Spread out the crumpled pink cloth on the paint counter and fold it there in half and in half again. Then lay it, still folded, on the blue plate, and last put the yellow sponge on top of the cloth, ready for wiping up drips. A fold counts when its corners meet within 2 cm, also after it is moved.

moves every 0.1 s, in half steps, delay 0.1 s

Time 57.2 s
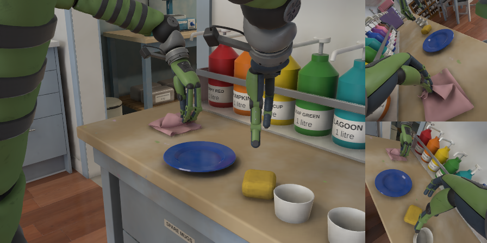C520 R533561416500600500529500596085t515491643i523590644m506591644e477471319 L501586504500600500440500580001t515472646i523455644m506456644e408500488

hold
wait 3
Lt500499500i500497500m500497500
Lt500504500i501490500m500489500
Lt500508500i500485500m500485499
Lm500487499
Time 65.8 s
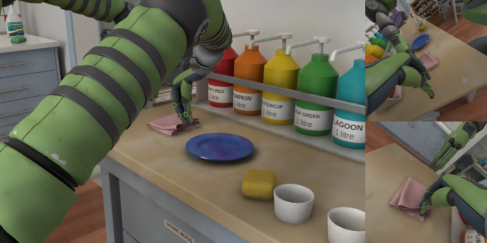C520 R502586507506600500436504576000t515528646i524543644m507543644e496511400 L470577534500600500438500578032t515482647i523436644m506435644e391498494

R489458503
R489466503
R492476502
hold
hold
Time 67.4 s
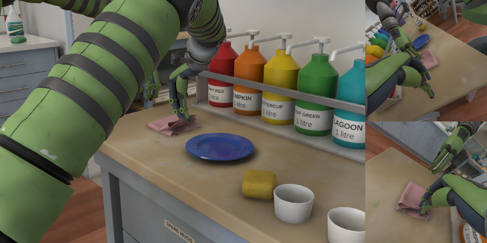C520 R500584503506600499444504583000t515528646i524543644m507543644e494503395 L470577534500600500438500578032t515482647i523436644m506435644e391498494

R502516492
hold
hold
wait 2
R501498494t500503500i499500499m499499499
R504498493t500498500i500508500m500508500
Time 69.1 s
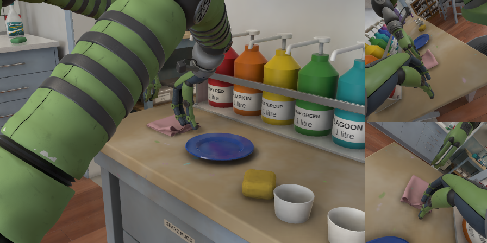C520 R504587499506600499444504583028t515520647i523562644m507562644e496502392 L470577534500600500438500578032t515482647i523436644m506435644e391498494

R515438476502502501500t500492500i500508500m500508500
R520428463502508501500t500487499i500513500m500513500
R531426437501518503500t500484498i500516500m500516500
R543430411501528505500t501482498i500517500m500517500 L500498496
R553434390502536508500t501484497i500515500m499515500 L509498485
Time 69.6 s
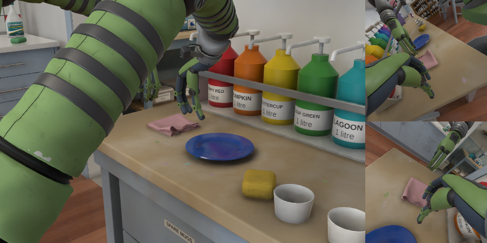C520 R507576494506600500447503585054t515507646i523576644m507576644e496496385 L470577534500600500438500578032t515482647i523436644m506435644e391498494

R556440377502540508500 L520500475
R556448370500544507500m500504500 L530500462
R554456366501544505500 L534502455
R550466362500544504500 L537502450
R544476358501544503500 L538502453
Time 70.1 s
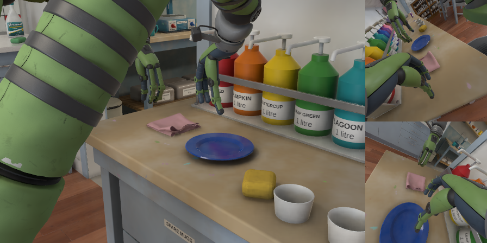C520 R517565471501600500472500596084t515492643i523591644m506591644e495483362 L474578530500600500438500578032t515482647i523436644m506435644e392497492

R541486356500544500500 L534502455
R539492355500544500500 L529502464
R538494354500544500500 L517500475
R537494356500544500500
R535494362498542499500 L502498492
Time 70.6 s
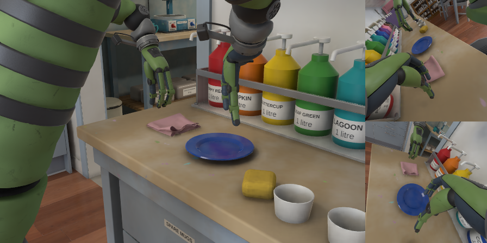C520 R526562443500600501502499600084t515492643i523591644m506591644e487474338 L480579522500600500438500578032t515482647i523436644m506435644e395496491

R533496373497538501500
R528496397498530499500
R519498423500522500500
R510498452500514500500
hold
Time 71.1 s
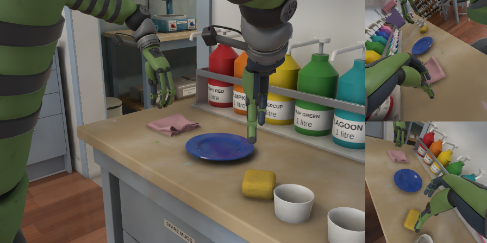C520 R533561419500600500526500597084t515492643i523591644m506591644e478471321 L481579521500600500438500578032t515482647i523436644m506435644e395496490

hold
R499498497
hold
hold
L508502486498500499500
L517508475497500498500
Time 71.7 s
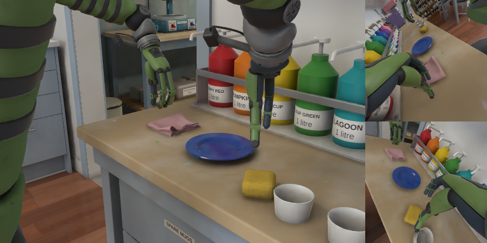C520 R533561416500600500529500596084t515492643i523591644m506591644e477471319 L481579521500600500438500578032t515482647i523436644m506435644e395496490

L523520467
L522532469498500496500
L514542478
L506544487
L500538496
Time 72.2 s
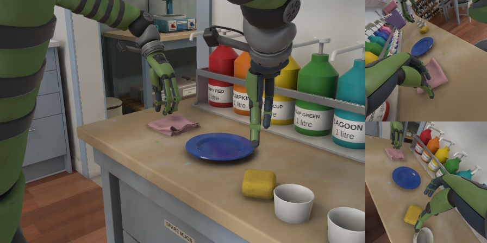C520 R533561416500600500529500596084t515492643i523591644m506591644e477471319 L485583516502600498438502578032t515482647i523436644m506435644e397497491

L499528497t500497500i500503500m500503500
L500516496t500495500i500505500m500505500
L501508494t500495500i500505500m500505500
L504502493t500495500i500505500m500505500
L504502493t500495500i500505500m500505500
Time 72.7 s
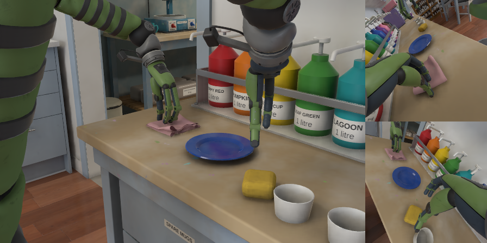C520 R533561416500600500529500596084t515492643i523591644m506591644e477471319 L485589515502600498438503578024t515479647i523440644m506440644e397498492

L504502493t500495500i500505500m500505500
L504502493t500495500i500505500m500505500
L504502493t500495500i500505500m500505500
L505502491t500495500i500505500m500505500
L502502492t501495500i500505500m500505500
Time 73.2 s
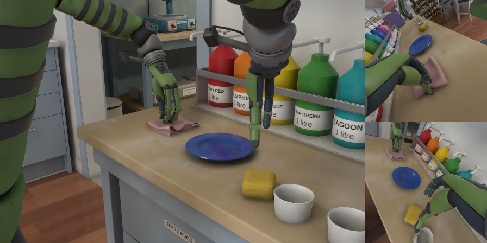C520 R533561416500600500529500596084t515492643i523591644m506591644e477471319 L486589514502600498438503578011t514473646i523448644m506448644e398498492

L502502492t501495500i500505500m500505500
L502502492i500505500m500505500
L502502492t500496500i500505500m500505500
Lt500501500i500506500m500505500
Lt500498500i499501499m500501499
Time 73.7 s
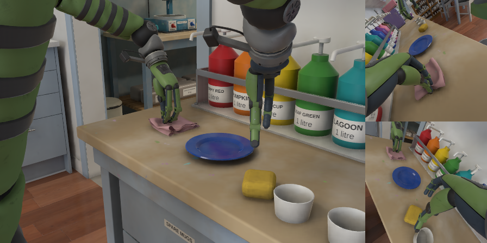C520 R533561416500600500529500596084t515492643i523591644m506591644e477471319 L487588513502600498438503578002t515472646i524455644m506455644e398498491

Lt500494500i499501499m500501499
Li499501499
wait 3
L500488496
L504472493
L508452486
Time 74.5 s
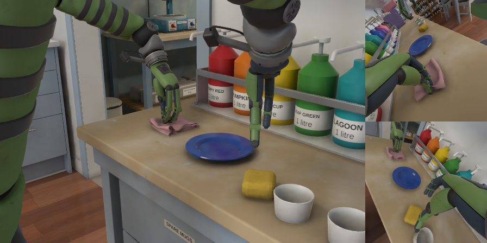C520 R533561416500600500529500596084t515492643i523591644m506591644e477471319 L487588513502600498438503578001t515472646i523456644m506455644e398498491

L513438482
L519430477
L523426470500498500500
L530426462500494500500
L534424455502490501500
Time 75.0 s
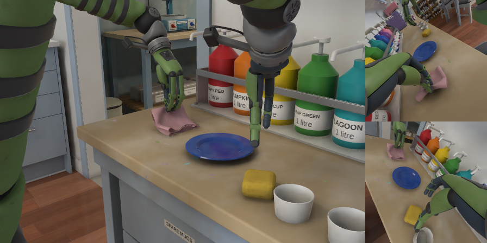C520 R533561416500600500529500596084t515492643i523591644m506591644e477471319 L490577509502600498438503578001t514471646i523456644m506455644e398495488

L535428454502488504500
L536432452502486504500
L532444459502488501500
L524454468502490501500e511484471
L514470481
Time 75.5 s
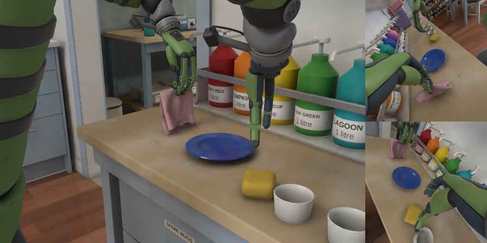C520 R533561416500600500529500596084t515492643i523591644m506591644e477471319 L498564501500600499432501573001t514471646i523456644m506455644e400490481

hold
hold
hold
hold
hold
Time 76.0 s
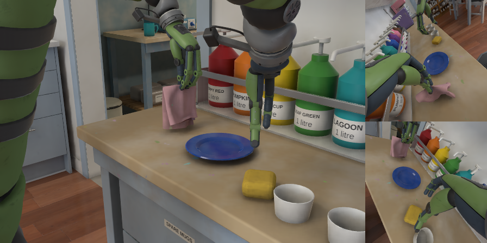C520 R533561416500600500529500596084t515492643i523591644m506591644e477471319 L500560498500600500430500572001t514471646i523456644m506455644e400488479

hold
hold
hold
hold
hold
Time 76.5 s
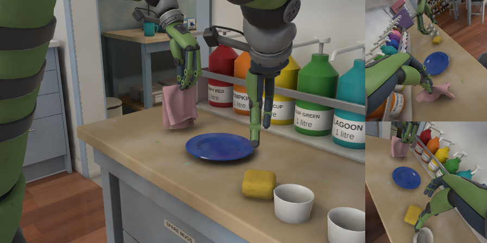C520 R533561416500600500529500596084t515492643i523591644m506591644e477471319 L500560498500600500430500572001t514471646i523456644m506455644e400488479

hold
hold
hold
hold
hold
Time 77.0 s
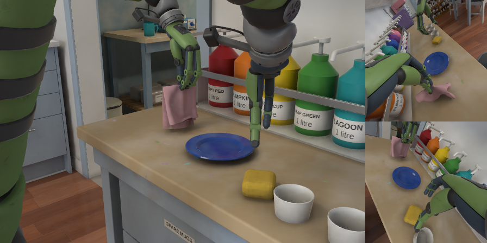C520 R533561416500600500529500596084t515492643i523591644m506591644e477471319 L500560498500600500430500572001t514471646i523456644m506455644e400488479

hold
hold
hold
hold
hold
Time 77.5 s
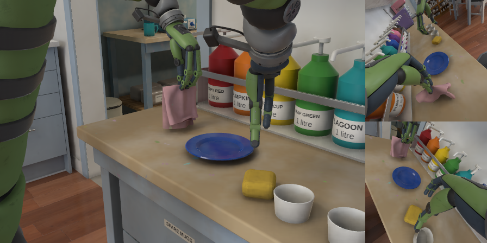C520 R533561416500600500529500596084t515492643i523591644m506591644e477471319 L500560498500600500430500572001t514471646i523456644m506455644e400488479

hold
hold
hold
hold
hold
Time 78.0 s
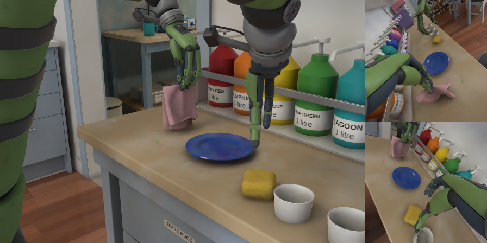C520 R533561416500600500529500596084t515492643i523591644m506591644e477471319 L500560498500600500430500572001t514471646i523456644m506455644e400488479

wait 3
L512490484500494500500
L526480469500488500500
L548466445500480500500
L564460426500474500500
L580464411501470498500
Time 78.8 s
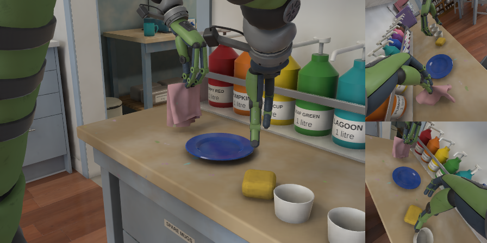C520 R533561416500600500529500596084t515492643i523591644m506591644e477471319 L504557493500600500425500566001t514471646i523456644m506455644e402487477

L589474400501468498500
L596484392501466498500
L597492391501466498500
L591498397501468498500
L585502404499470497500
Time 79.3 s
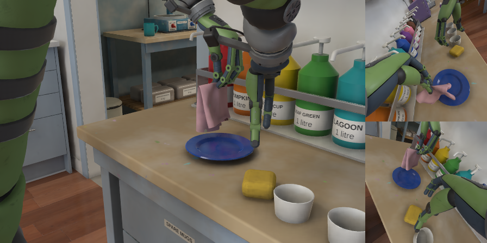C520 R533561416500600500529500596084t515492643i523591644m506591644e477471319 L523554473500600500412500548001t514471646i523456644m506455644e410485467

L570506421498474492500
L556514436497478486500
L538520453494482482500
L525524464494486482500
L503526480494490487500
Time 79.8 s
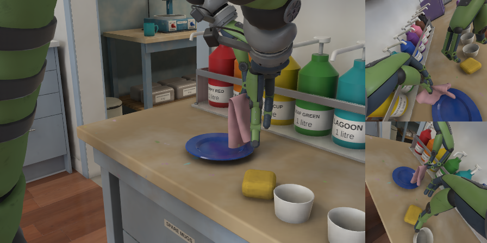C520 R533561416500600500529500596084t515492643i523591644m506591644e477471319 L536556459506600498406506533000t514471646i523456644m506455644e417485459

L484526495496494491500
L468526506
L458526512
L451528512
L448530515
